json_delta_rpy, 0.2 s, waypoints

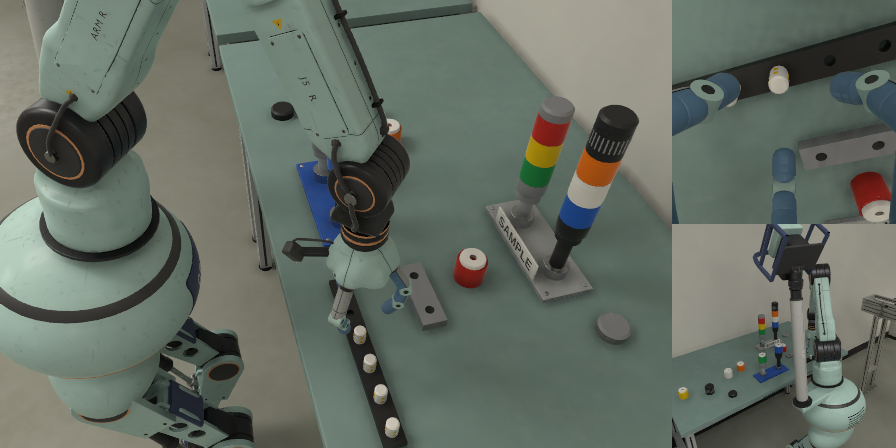R 296 -202 91, -1 1 -100, 70 71 0, 64, tips 0 -40 146, 35 20 146, -35 20 146. Base. Camera 134 -693 804, 17 66 -73, 97 -24 1

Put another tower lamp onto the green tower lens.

{"arm": {"position": {"x": -0.4, "y": -6.2, "z": -19.0}, "rotation": {"roll": -0.5, "pitch": -0.1, "yaw": 0.0}, "index": {"index_x": 0.2, "index_y": -0.3, "index_z": 0.0}, "middle": {"middle_x": -0.1, "middle_y": 0.0, "middle_z": -0.1}}, "base": {"forward": 0.0, "left": 0.1, "turn_left": 0.0}}
